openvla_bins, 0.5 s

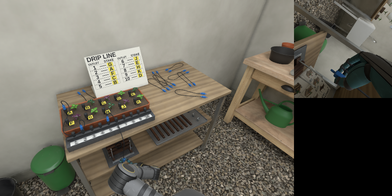R -141 388 970, -47 -34 81, -88 27 -39, 8, tips 13 30 104, 18 50 105, 3 50 105. Base. Camera 1544, 0 -78 -63

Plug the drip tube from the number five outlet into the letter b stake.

117 78 70 130 159 149 0 128 128 128 128 128 128 128 128 128 128 128 128
